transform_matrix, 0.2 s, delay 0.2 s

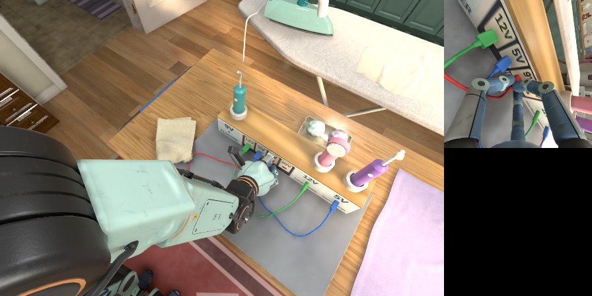R 639 -244 65, 80 -9 -59, 22 -87 44, 6, tips 0 -15 145, -2 0 137, -13 8 145. Base. Camera 364 -270 661, 37 25 -89, 51 -86 -3
matrix: 0.554 0.224 0.802 0.639 0.484 -0.870 -0.092 -0.244 0.677 0.439 -0.590 0.065; gripper: 0.006; thumb: 0.000 -0.015 0.145; index: -0.002 0.000 0.137; middle: -0.013 0.008 0.145
base: 0.000 0.000 0.000

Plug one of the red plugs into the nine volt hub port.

matrix: 0.551 0.223 0.804 0.639 0.485 -0.870 -0.092 -0.244 0.679 0.441 -0.588 0.064; gripper: 0.000; thumb: -0.001 0.004 0.134; index: -0.004 -0.002 0.136; middle: 0.005 -0.012 0.129
